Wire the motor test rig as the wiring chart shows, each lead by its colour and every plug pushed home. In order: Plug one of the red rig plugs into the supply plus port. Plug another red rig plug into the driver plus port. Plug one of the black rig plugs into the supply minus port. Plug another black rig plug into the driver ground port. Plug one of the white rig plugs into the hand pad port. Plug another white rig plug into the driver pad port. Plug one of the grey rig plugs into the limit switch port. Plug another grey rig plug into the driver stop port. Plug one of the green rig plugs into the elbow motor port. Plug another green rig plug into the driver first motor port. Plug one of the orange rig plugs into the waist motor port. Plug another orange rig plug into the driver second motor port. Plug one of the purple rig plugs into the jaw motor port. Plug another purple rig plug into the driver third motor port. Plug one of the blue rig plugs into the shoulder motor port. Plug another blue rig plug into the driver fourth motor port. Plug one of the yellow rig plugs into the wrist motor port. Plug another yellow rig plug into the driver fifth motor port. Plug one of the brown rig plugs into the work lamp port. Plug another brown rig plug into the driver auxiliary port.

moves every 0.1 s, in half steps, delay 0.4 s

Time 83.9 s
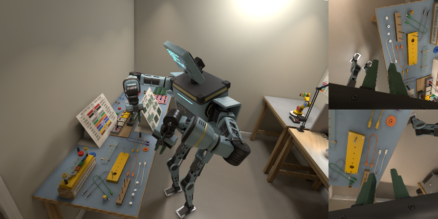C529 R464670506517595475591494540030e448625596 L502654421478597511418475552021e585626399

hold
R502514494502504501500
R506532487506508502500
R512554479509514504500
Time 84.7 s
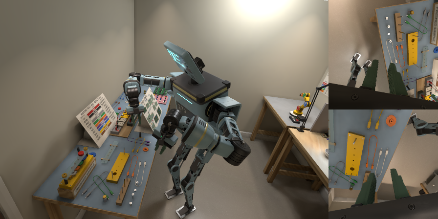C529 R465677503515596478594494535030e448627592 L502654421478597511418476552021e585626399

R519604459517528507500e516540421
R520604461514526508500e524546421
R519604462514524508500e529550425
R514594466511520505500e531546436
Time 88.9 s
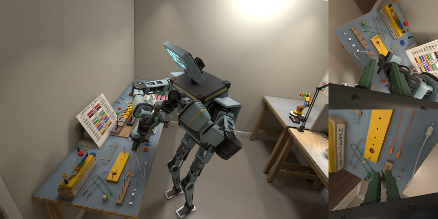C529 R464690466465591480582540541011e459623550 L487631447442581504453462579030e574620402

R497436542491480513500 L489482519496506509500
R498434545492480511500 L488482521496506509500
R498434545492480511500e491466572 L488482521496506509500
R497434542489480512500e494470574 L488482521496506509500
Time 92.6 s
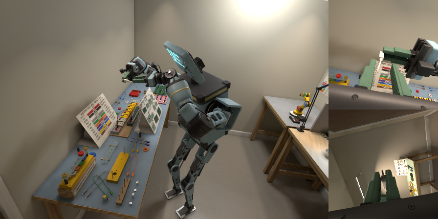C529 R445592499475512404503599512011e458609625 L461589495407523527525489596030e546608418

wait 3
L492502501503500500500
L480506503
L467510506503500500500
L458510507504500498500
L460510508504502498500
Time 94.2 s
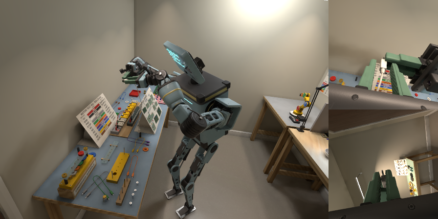C529 R445592499475512404503599512011e458609625 L450592497407523529526485595015e539611422

hold
hold
R500500503
R502500511
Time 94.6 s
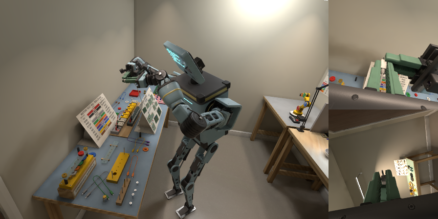C529 R445592499475512404502599512019e458609625 L450592497407523529526484595011e539612422

R507498522
R509502536501500498500
R511508547505500493500
R508526545512500486500
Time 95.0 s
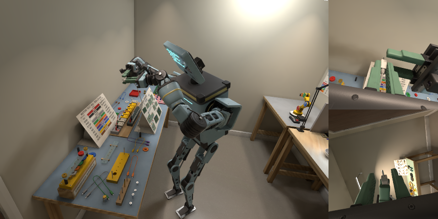C529 R445592499475512404503599512032e458609626 L450592497407523529526484595011e539612422

R506546533519500479500
R501568520527502472500e505498511
R499582509531502466500e498496499
R498588503533502464500e492498487
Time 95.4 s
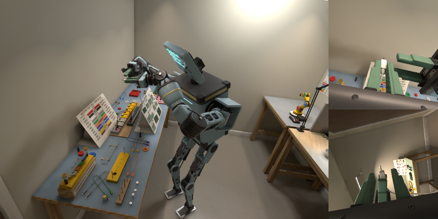C529 R447593507475515404506599514032e462611633 L450592497407523529526484595011e539612422

R498592503534502463500e486504478
R499590504534500463500e486502478
R499590504534500463500e486500475
R504588501534502463500
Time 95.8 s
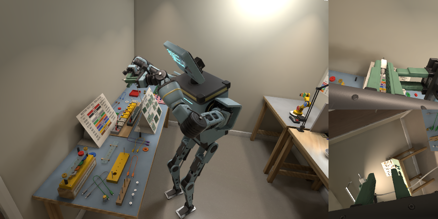C529 R447609511480538410527591533032e462611633 L450592497407523529526485595011e539611422

R512590494534502463500
R520586485535502464500
R528586478535502464500e474498436
R534586473534502463500e476498429
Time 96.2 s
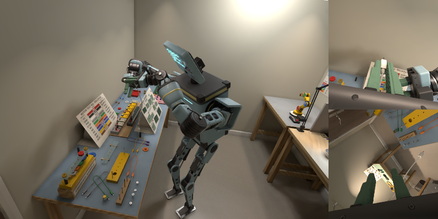C529 R447628512495563423550569553032e459611628 L450592497407523529526485595011e539611422

R538584470533500464500
R538574470530500467500
R533564474527502472500
R525546481519502479500
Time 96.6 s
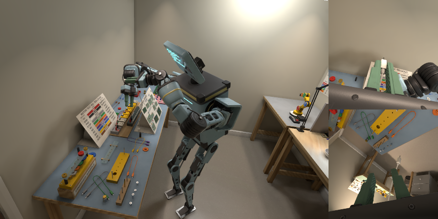C529 R452647508514580441566537566032e453612615 L450593497407523529526484595011e539612422

R515530489513500485500
R506514495
R503504500501500498500
hold
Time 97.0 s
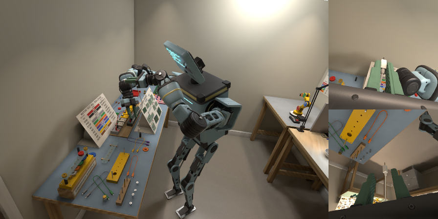C529 R460662502533585459571506570032e450616601 L450593497407523529526484595011e539611422

hold
hold
hold
hold
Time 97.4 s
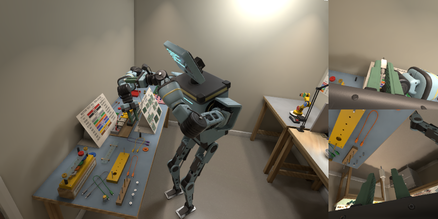C529 R461665501537585462571500570032e449617599 L450592497407523529526485595011e539611422

R498498499
hold
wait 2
R503504495500492500500
R508508486497482500500
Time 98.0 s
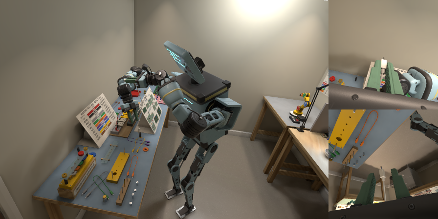C529 R461665501537585462571500570032e449616598 L450592497407523529526484595011e539611422

R513514475494470501500e496512460
R516518467494460501500e496514446
R520522468494460501500
R520522472494468501500
R517518480496480499500
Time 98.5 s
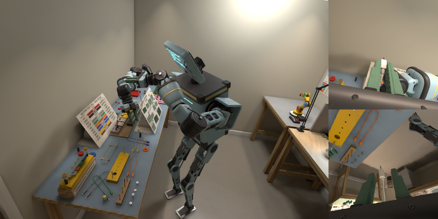C529 R462666499540584464565501576032e449618594 L450592497407523529526485595011e539611422

R515518486497490500500
R512516494
R507510497500500500468
hold
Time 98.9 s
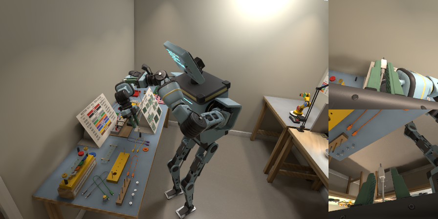C529 R466670493548583473543505590032e449622584 L450592497407523529526484595011e539611422

hold
R500500500
hold
hold
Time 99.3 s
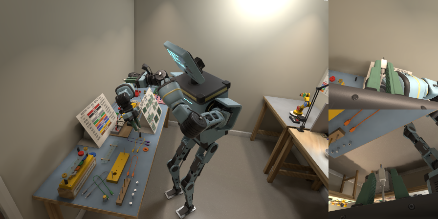C529 R468673492549583473540506591015e449624582 L450592497407523529526484595011e539611422

B501498497
B504494488
B508489474
B512483461
B516476449
R496500502500500500500 B519471439
